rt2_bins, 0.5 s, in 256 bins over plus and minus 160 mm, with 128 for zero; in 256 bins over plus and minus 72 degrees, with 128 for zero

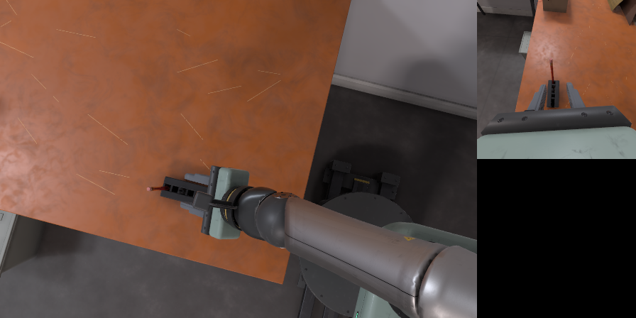R 523 -53 181, 70 -2 -71, 10 -99 12, 40. Camera 428 -53 957, 4 -10 -99, -97 -26 -1

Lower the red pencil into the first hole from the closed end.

0 118 126 141 125 130 126 162
